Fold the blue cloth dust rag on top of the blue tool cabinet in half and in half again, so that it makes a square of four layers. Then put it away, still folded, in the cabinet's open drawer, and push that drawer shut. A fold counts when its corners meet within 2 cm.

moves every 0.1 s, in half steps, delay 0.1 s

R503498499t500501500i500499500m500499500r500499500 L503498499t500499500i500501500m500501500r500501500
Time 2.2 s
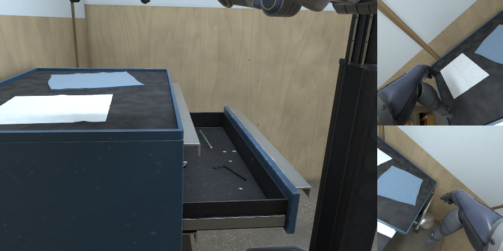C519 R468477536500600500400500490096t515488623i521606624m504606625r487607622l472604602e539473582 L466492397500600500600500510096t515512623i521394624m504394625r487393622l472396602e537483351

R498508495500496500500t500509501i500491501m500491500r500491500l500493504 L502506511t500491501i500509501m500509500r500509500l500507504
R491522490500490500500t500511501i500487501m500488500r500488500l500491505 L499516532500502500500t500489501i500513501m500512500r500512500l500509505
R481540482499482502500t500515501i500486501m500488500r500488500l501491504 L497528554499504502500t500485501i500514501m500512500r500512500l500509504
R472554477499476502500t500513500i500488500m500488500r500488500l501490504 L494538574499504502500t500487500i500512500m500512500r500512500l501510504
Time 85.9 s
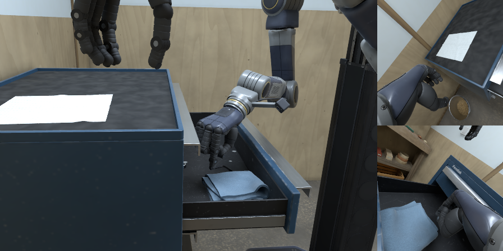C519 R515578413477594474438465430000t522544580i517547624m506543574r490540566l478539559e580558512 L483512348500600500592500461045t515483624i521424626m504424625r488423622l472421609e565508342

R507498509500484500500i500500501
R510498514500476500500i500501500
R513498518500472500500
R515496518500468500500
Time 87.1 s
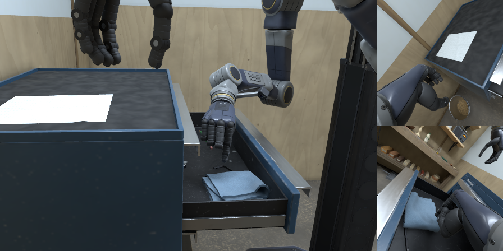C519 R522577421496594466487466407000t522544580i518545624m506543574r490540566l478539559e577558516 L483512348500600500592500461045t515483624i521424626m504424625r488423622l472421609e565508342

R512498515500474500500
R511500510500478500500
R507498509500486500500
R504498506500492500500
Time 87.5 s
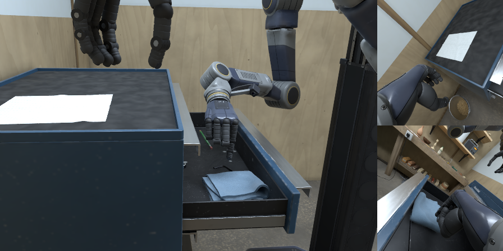C519 R525577424502594465506465406000t522544580i518545624m506543574r490540566l478539559e579558508 L483512348500600500592500461045t515483624i521424626m504424625r488423622l472421609e565508342

hold
hold
hold
Rt499501502i499505502m500500501
Rt499499517i498519505m500501512r500499505l500500501
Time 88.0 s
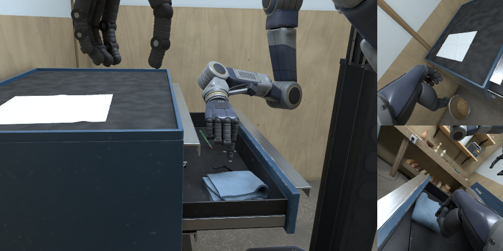C519 R525577424504594466509465407000t522544580i518545624m506543574r490540566l478539559e579558506 L483512348500600500592500461045t515483624i521424626m504424625r488423622l472421609e565508342

Rt496482538i497539505m499514535r499500524l501497514
Rt495453541i503550500m498537546r497527550l498510539
Rt495449526i504541496m498558537r497554551l494542547
Rt497460507i505525495m499551517r498564530l492563530
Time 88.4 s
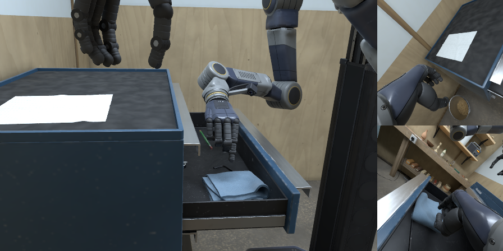C519 R525577424504594466509466407045t517517623i517589628m504565617r489549605l478539587e579558506 L483512348500600500592500461045t515483624i521424626m504424625r488423622l472421609e565508342

Rt499482498m500529503r500538507l496553507
Rt500492498m500511499r500518498l500527494
Rt500497499i501501500r500508498l501511494
hold
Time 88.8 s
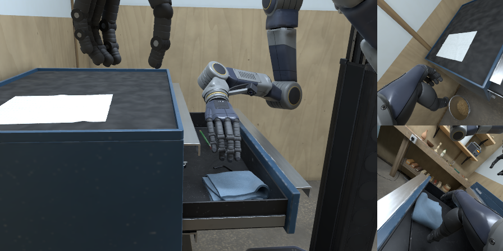C519 R525577424504594466509465407096t515489623i521606624m504605625r488600623l472598606e579558506 L483512348500600500592500461045t515483624i521424626m504424625r488423622l472421609e565508342

hold
Rr500501500
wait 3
Rt500506501i500495501m500497500r500497500l499497502
Rt500516501i500486501m500488500r500489500l500490505
R502502501t500517501i500485501m500487500r500488500l500489505
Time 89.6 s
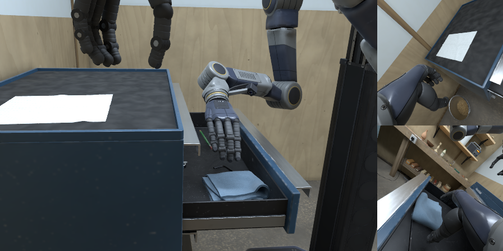C519 R525577424504594466509466407096t515491623i521603625m504605625r487605621l472599605e579558506 L483512348500600500592500461045t515483624i521424626m504424625r488423622l472421609e565508342

R501504503t500514500i500488500m500487500r500488500l500490503
R503506503t500514500i500488500m500488500r500488500l500490501
R503506503t500515500i500488500m500488500r500488500l500488500
R501504503t500515500i500488500m500488500r500488500l500489500
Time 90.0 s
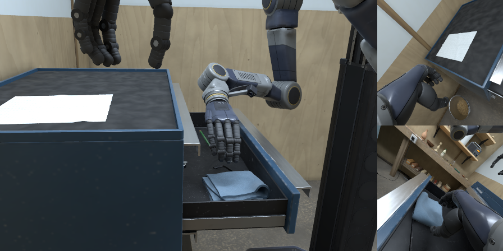C519 R526578424504594466509466407061t515511624i521585625m504588625r487589622l473584609e579558507 L483512348500600500592500461045t515483624i521424626m504424625r488423622l472421609e565508342

R501504503t500511500i500488500m500488500r500488500l500490500
R501506503t500502500i500493500m500488500r500488500l500495500
R501506503t500501500i500495500m500495500r500494500l500496500
R501506503t500502500i500497500m500495500r500495500
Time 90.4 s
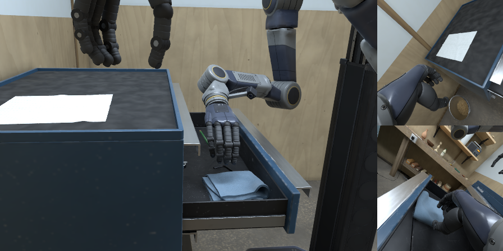C519 R525579424504594466509465407036t515522624i521572625m504573625r487574622l472573609e579558508 L483512348500600500592500461045t515483624i521424626m504424625r488423622l472421609e565508342

R503506503t500502500m500501500r500497500
R504506501t501507499i500495499m500498500
R502506501t500501500i500498500
R501504503t500507498i500496499m500497499
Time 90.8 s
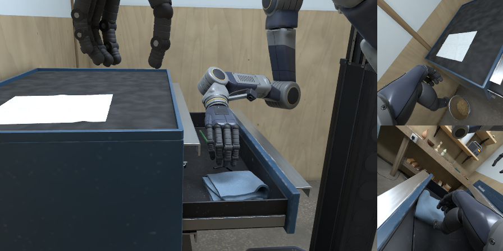C519 R525581424504594466509466407029t515526624i521568625m504571625r487570622l472572609e579558509 L483512348500600500592500461045t515483624i521424626m504424625r488423622l472421609e565508342

R501502503t499498500i500502500m500498500
hold
R502500501
Rt500498501
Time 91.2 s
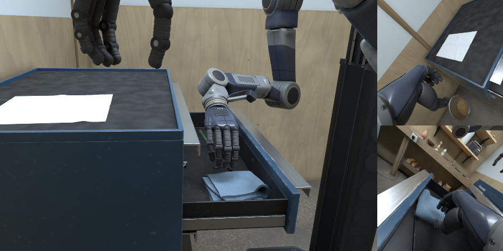C519 R525581424504594466509466407028t515526624i521569625m504569625r487570622l472572609e579558509 L483512348500600500592500461045t515483624i521424626m504424625r488423622l472421609e565508342

hold
R503502503502500501500
R502512501504500501500
R498524499506498502500
R496530499506496500500
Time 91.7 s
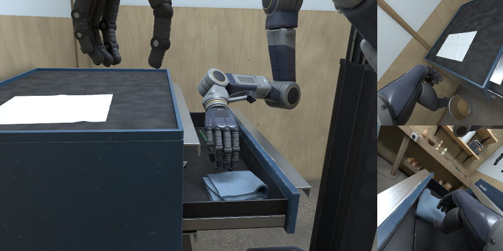C519 R525583424503594467509467406030t515524624i521569625m504569625r487570622l472572609e579558509 L483512348500600500592500461045t515483624i521424626m504424625r488423622l472421609e565508342

R498530499506496500500
R498526499504498501500
R500518500504498501500
hold
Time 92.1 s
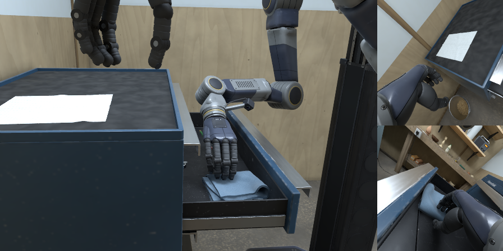C519 R524589424504596471512471405030t515524624i521569625m504569625r487570622l472572609e580557504 L483512348500600500592500461045t515483624i521424626m504424625r488423622l472421609e565508342

R502502501
Rm500501500
Ri500500501
R501502503t500504500i500497500m500496500r500496500l500496500
R501502503496500500500t500505500i500496500r500495500l500495500
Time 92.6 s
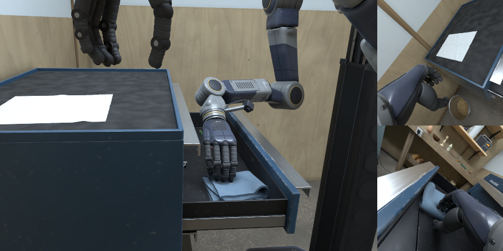C519 R524590424503596472513472405030t515524624i521569625m504569625r487570622l472572609e580557503 L483512348500600500592500461045t515483624i521424626m504424625r488423622l472421609e565508342

R501502503492502499500t500505500i500495500r500495500l500495500
R500502504488502498500t500504500i500495500m500495500r500495500l500495500
R500502504486500497500t500504500i500495500m500495500r500495500l500495500
R499504504485500499500t500504500i500494500m500495500r500495500l500495500
